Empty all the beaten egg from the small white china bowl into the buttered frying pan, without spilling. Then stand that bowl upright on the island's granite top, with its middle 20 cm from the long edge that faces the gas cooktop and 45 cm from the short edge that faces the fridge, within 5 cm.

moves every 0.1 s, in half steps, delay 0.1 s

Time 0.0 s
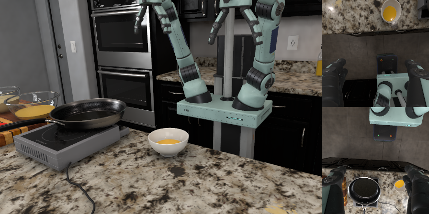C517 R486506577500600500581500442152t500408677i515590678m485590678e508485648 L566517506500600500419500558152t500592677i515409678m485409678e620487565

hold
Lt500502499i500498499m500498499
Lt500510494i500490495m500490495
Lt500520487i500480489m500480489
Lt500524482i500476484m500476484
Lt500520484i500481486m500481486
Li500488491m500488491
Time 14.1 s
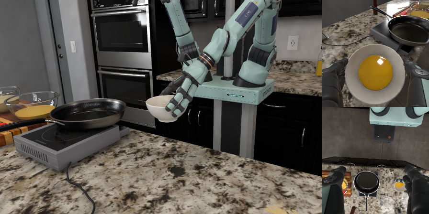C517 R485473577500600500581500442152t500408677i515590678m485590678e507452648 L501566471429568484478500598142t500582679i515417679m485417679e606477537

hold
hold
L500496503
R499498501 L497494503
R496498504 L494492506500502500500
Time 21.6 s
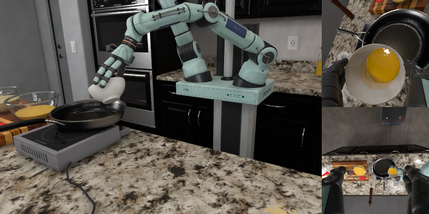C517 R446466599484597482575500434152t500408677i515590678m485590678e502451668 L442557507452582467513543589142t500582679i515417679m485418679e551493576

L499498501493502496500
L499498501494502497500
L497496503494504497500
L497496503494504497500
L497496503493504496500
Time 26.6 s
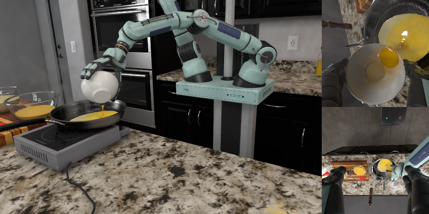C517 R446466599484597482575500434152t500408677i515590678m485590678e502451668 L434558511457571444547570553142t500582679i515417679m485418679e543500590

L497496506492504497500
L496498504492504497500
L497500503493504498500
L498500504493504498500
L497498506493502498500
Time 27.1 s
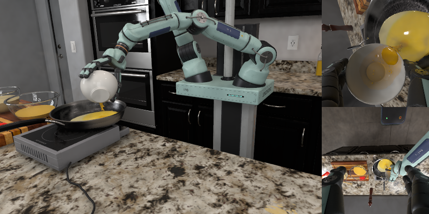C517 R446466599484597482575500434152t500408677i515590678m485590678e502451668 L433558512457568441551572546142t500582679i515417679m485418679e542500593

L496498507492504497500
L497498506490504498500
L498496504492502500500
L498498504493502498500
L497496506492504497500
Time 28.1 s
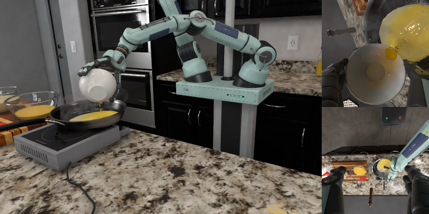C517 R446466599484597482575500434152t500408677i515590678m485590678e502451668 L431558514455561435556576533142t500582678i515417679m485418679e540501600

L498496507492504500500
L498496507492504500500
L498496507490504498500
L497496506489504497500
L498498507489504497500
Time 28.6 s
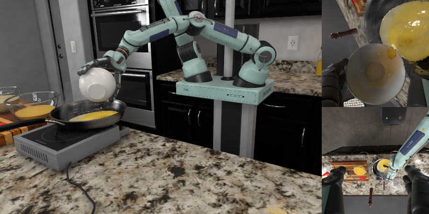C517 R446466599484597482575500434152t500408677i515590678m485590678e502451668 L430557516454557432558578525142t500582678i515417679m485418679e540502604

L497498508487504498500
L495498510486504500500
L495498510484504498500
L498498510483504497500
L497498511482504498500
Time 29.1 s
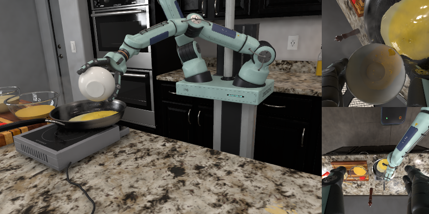C517 R446466599484597482575500434152t500408677i515590678m485590678e502451668 L429557518452549428560579513142t500582678i515417679m485418679e539505610

L497498511482504498500
L495500513483506500500
L498498510483506500500
L498500510484504498500
L498500510484502498500
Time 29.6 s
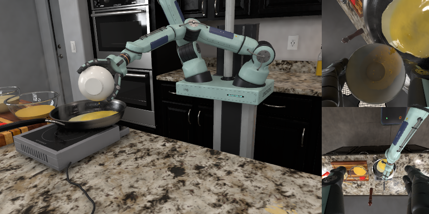C517 R446466599484597482575500434152t500408677i515590678m485590678e502451668 L428557520449539423562579498142t500582678i515418679m485418679e537510620

L498500510486504500500
L500500508486504500500
L500500506489502500500
L500502506489502500500
L498500507492502500500
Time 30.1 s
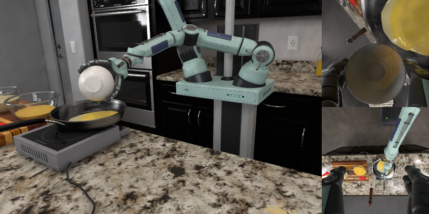C517 R446466599484597482575500434152t500408677i515590678m485590678e502451668 L427557522447530421562577487142t500582678i515418679m485418679e536518627

L498498507492502500500
hold
hold
hold
hold
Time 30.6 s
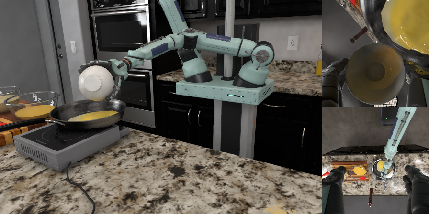C517 R446466599484597482575500434152t500408677i515590678m485590678e502451668 L427557523446526420562576482142t500582678i515418679m485418679e535522630

hold
hold
hold
hold
hold
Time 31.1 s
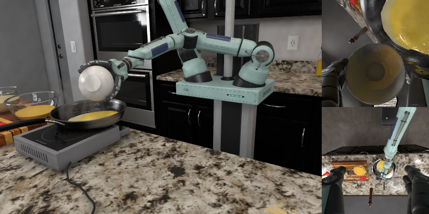C517 R446466599484597482575500434152t500408677i515590678m485590678e502451668 L427557523446526420562576482142t500582678i515418679m485418679e535522630

hold
hold
hold
hold
hold
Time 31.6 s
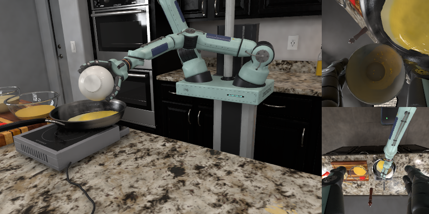C517 R446466599484597482575500434152t500408677i515590678m485590678e502451668 L427557523446526420562576482142t500582678i515418679m485418679e535522630

hold
hold
hold
hold
hold
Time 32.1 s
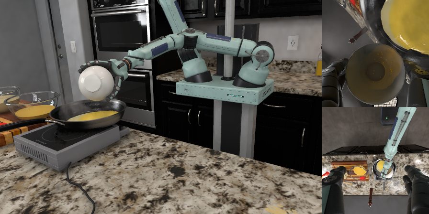C517 R446466599484597482575500434152t500408677i515590678m485590678e502451668 L427557523446526420562576482142t500582678i515418679m485418679e535522630

hold
hold
hold
hold
hold
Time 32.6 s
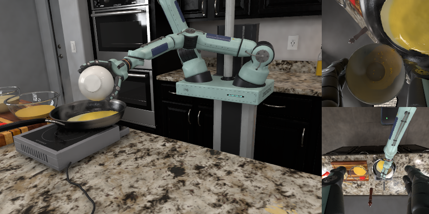C517 R446466599484597482575500434152t500408677i515590678m485590678e502451668 L427557523446526420562576482142t500582678i515418679m485418679e535522630

hold
hold
hold
hold
hold
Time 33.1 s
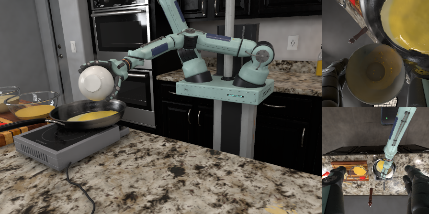C517 R446466599484597482575500434152t500408677i515590678m485590678e502451668 L427557523446526420562576482142t500582678i515418679m485418679e535522630

hold
hold
hold
hold
hold
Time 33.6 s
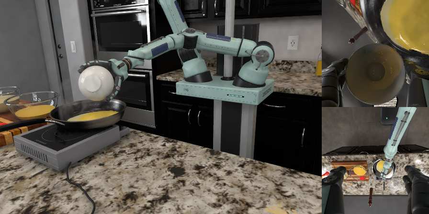C517 R446466599484597482575500434152t500408677i515590678m485590678e502451668 L427557523446526420562576482142t500582678i515418679m485418679e535522630

hold
hold
hold
hold
hold
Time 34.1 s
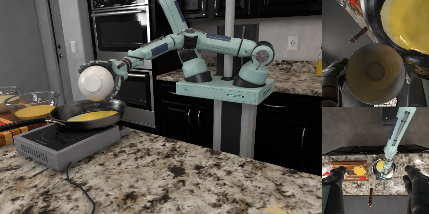C517 R446466599484597482575500434152t500408677i515590678m485590678e502451668 L427557523446526420562576482142t500582678i515418679m485418679e535522630

hold
hold
hold
hold
hold
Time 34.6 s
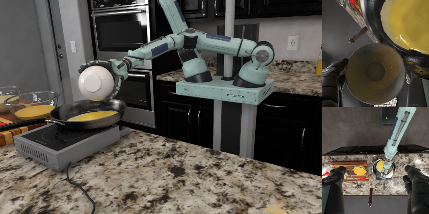C517 R446466599484597482575500434152t500408677i515590678m485590678e502451668 L427557523446526420562576482142t500582678i515418679m485418679e535522630

hold
hold
hold
hold
hold
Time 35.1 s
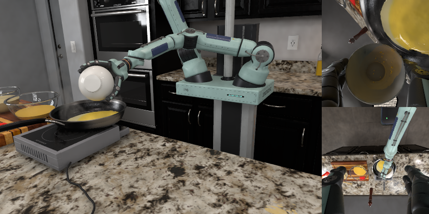C517 R446466599484597482575500434152t500408677i515590678m485590678e502451668 L427557523446526420562576482142t500582678i515418679m485418679e535522630

hold
hold
hold
hold
Li500523505m500519504
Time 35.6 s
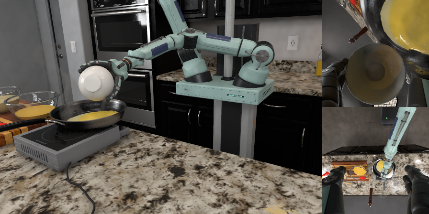C517 R446466599484597482575500434152t500408677i515590678m485590678e502451668 L427557523446526420562576482142t500582678i515418679m485418679e535522630

hold
hold
hold
hold
hold
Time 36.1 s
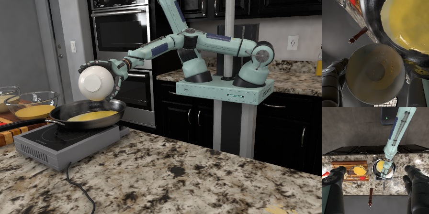C517 R446466599484597482575500434152t500408677i515590678m485590678e502451668 L427557523446526420562576482142t500582678i515418679m485418679e535522630

hold
hold
hold
hold
hold
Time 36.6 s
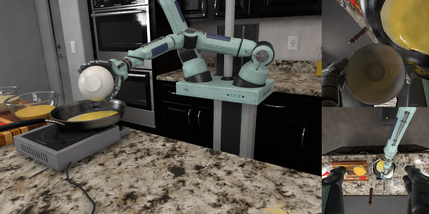C517 R446466599484597482575500434152t500408677i515590678m485590678e502451668 L427557523446526420562576482142t500582678i515418679m485418679e535522630

hold
hold
hold
hold
hold
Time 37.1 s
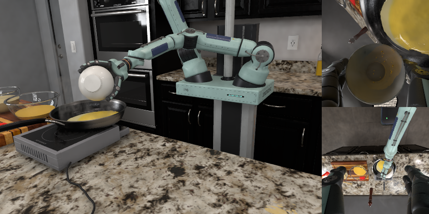C517 R446466599484597482575500434152t500408677i515590678m485590678e502451668 L427557523446526420562576482142t500582678i515418679m485418679e535522630

hold
hold
hold
hold
hold
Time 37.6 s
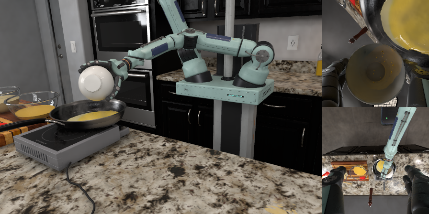C517 R446466599484597482575500434152t500408677i515590678m485590678e502451668 L427557523446526420562576482142t500582678i515418679m485418679e535522630

L501498499500500500500
L501498499503500500500
L502498496506498500500
L503496494507498502500
L504496493508498500500
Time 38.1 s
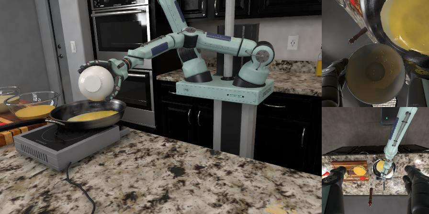C517 R446466599484597482575500434152t500408677i515590678m485590678e502451668 L427557523446528420562577484142t500582678i515418679m485418679e536520629

L502496493511496500500
L503496492516496502500
L505496490517496500500
L505494487520494501500
L505494487521494502500
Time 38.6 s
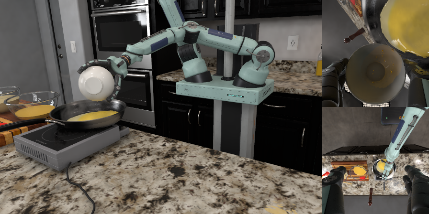C517 R446466599484597482575500434152t500408677i515590678m485590678e502451669 L428557521449537423562578496142t500582678i515418679m485418679e537512621

L507496485523494503500
L507498485524492502500
L506498483525492503500
L509500483527490505500
L510500482528490506500
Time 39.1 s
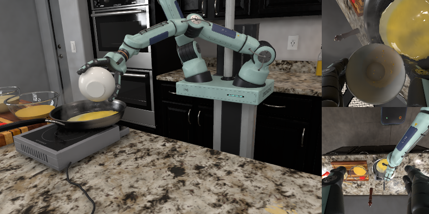C517 R446466599484597482575500434152t500408677i515590678m485590678e502451669 L429557517453552429560578517142t500582678i515418679m485418679e539504608

L512500483530490505500
L513500482530488505500
L515498483530486508500
L516496485531484509500
L517492483531484509500
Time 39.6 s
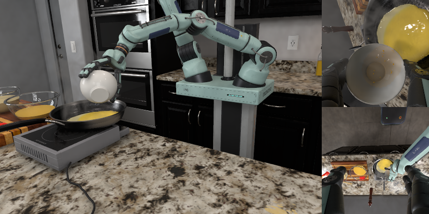C517 R446466599484597482575500434152t500408677i515590678m485590678e502451669 L433558512457567440551573545142t500582678i515418679m485418679e542501594

L519494485529484511500
L519496485531482512500
L519494488531482515500
L517494489529482514500
L519494491528480515500
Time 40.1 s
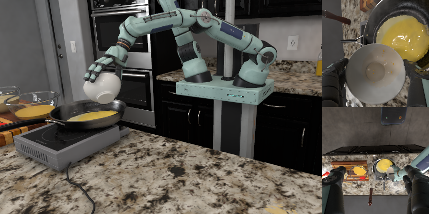C517 R446466599484597482575500434152t500408677i515590678m485590678e502451668 L437558509458577453536562569142t500582678i515418679m485418679e545499582

L519496493528480515500
L519496493528482518500
L517494495525484518500
L517496495525486518500
L514498498525488518500
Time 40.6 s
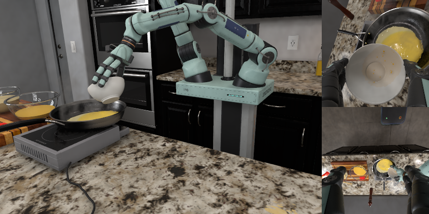C517 R446466599484597482575500434152t500408677i515590678m485590678e502451668 L442557507452582467512543589142t500582678i515417679m485418679e551493576

L513500499522490518500
L513500499521490516500e526476481
L513498499521492516500e526478481
L513498499519494517500
L513500496518496516500
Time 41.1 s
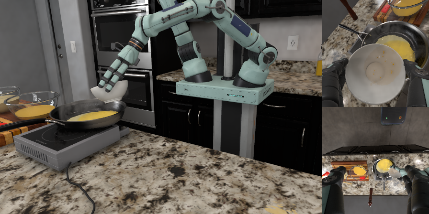C517 R446466599484597482575500434152t500408677i515590678m485590678e502451669 L445557507442579479497524597142t500582679i515417679m485418679e558487570

L510498496517498515500
L509498495515500513500
L507498496514500512500
L507496496512500510500
L506496497510502510500
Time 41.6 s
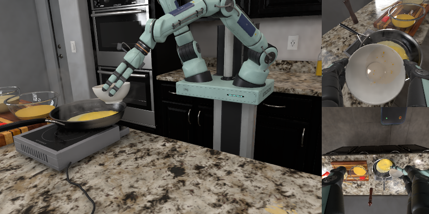C517 R446466599484597482575500434152t500408677i515590678m485590678e502451669 L447557506432573489492509599142t500582679i515417679m485418679e565484561

L504498496508502509500
L504498496507500507500
L504496499506500506500
hold
hold
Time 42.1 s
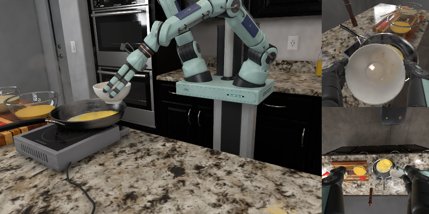C517 R446466599484597482575500434152t500408677i515590678m485590678e502451669 L448557505427568494493501600142t500582679i515417679m485418679e570484555

hold
L500500500
hold
hold
L503498497
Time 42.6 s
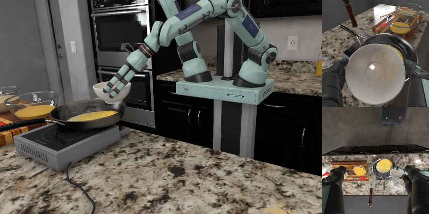C517 R446466599484597482575500434152t500408677i515590678m485590678e502451669 L447557505427568494493500600142t500582679i515417679m485418679e570484555

L504498496
L510496493501498501500
L514496489
L517498483500498500500
L520498481500496500500
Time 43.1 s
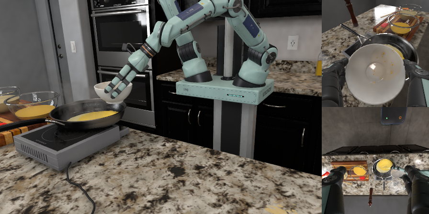C517 R446466599484597482575500434152t500408677i515590678m485590678e502451669 L449557504427568494492500600142t500582679i515417679m485418679e572484554

L526498475
L529498472500496500500
L532500470500496500500
L533498468500496500500
L538496464499494499500
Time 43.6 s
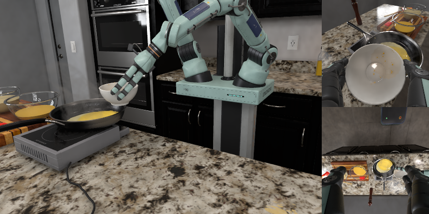C517 R446466599484597482575500434152t500408677i515590678m485590678e502451669 L456557497427568492488500599142t500582679i515417679m485418679e576482551

L539496463500494500500
L542498460501494499500
L544498456501494499500
L544498456500494500500
L548502455500494500500
